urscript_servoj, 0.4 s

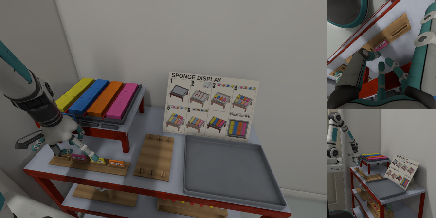R joints -42 8 136 -10 30 42, 363 249 114, 15 2 -99, 98 15 15, 18, tips 0 -17 147, 113 -36 129, 10 14 146, -10 14 147, -111 -36 131. Torso joints 653. Base. Camera 99 -156 596, 76 20 -62, 29 -96 5
servoj([-0.7383, 0.1373, 2.3663, -0.1659, 0.5186, 0.7278])
rq_move(225)
set_thumb([0.000, -0.017, 0.147])
set_index([0.113, -0.036, 0.129])
set_middle([0.010, 0.014, 0.146])
set_ring([-0.010, 0.014, 0.147])
set_little([-0.111, -0.036, 0.131])
set_torso([0.653])
set_base([0.000, 0.000, 0.0000])

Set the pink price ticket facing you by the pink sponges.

servoj([-0.7336, 0.2538, 2.3660, -0.2089, 0.4013, 0.7709])
set_thumb([0.000, -0.018, 0.146])
set_index([0.113, -0.036, 0.130])
set_middle([0.011, 0.014, 0.146])
set_ring([-0.011, 0.014, 0.147])
set_little([-0.113, -0.037, 0.129])
set_base([0.000, 0.000, -0.0004])
